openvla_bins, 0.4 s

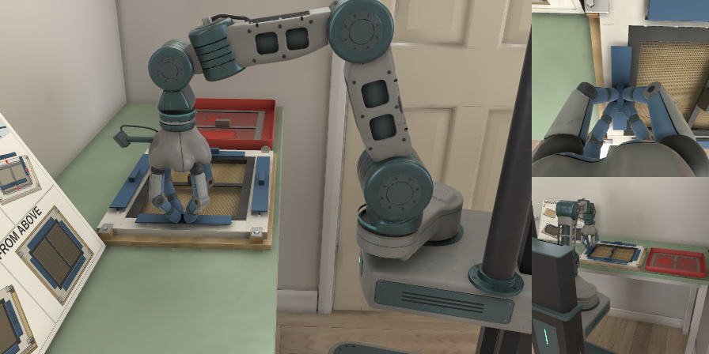R -147 60 958, -1 91 42, 72 -29 63, 15, tips 0 -17 156, 18 0 156, 0 17 156, -18 0 156. Base. Camera 487, 1 -91 -42

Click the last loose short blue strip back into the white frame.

128 133 131 128 128 128 1 128 128 128 128 128 128 128 128 128 128 128 128 128 128 128
